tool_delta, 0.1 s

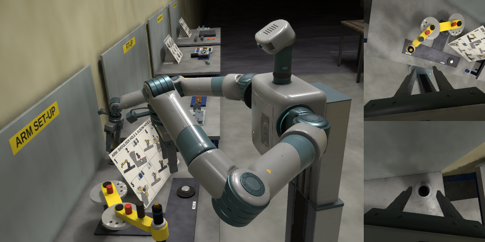R -454 882 1689, -23 97 9, 36 0 93, 82. L -75 535 895, 1 97 24, -35 -22 91, 56. Base. Camera 985, -3 41 91, 100 7 0

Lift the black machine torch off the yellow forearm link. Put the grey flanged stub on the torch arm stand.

R500500501 L551471544515508509500
